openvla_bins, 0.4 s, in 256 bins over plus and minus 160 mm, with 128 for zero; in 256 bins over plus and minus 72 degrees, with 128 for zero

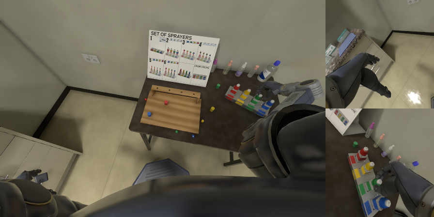R 566 -73 765, 0 48 88, -9 -87 48, 19, tips 15 29 125, 24 61 126, 7 63 126, -10 40 66, -21 39 59. L -453 285 504, 0 47 88, 79 54 -29, 96, tips 15 12 123, 21 -106 124, 4 -106 125, -13 -107 122, -28 -104 102. Base. Camera 743, 0 -47 -88

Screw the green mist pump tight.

128 128 129 128 134 139 3 129 138 124 127 122 126 127 122 125 128 128 126 129 128 126 128 128 128 128 128 128 255 128 128 128 128 128 128 128 128 128 128 128 128 128 128 128 128 128 128
